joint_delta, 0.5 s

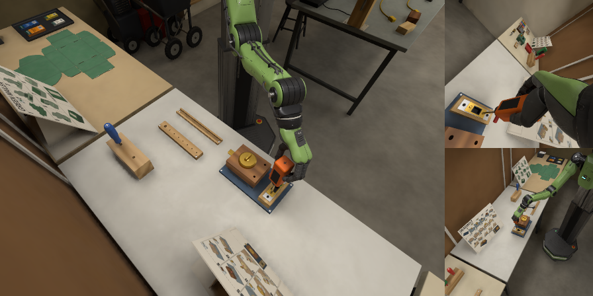R joints 39 3 63 -63 -26, 700 -208 228, 8 -30 -95, 95 32 -2, 36, tips 15 20 124, 19 70 125, 4 71 125, -13 71 121. Torso joints 936. Base. Camera 928 -480 806, -51 18 -84, 32 95 1

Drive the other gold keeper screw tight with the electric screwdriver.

R498500508494502485t505537487i501479494m501490497r500495499 B500500500
